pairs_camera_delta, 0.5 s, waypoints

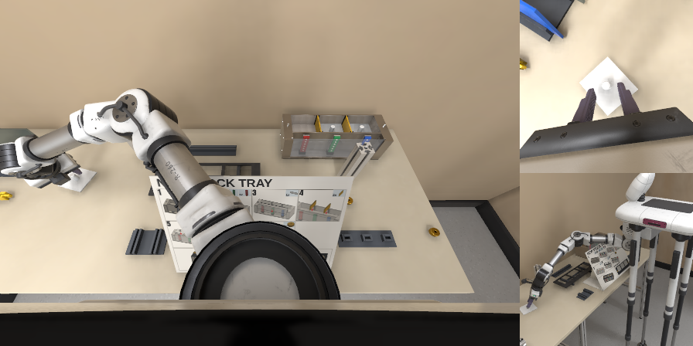R -639 9 670, -35 18 92, 71 -59 39, 40. Base. Head 0 57. Camera 613, 0 -54 -84

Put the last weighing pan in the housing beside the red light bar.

position x=-8 y=+4 z=+23 rotation rx=+0.2 ry=-0.1 rz=+0.0 grip=+10
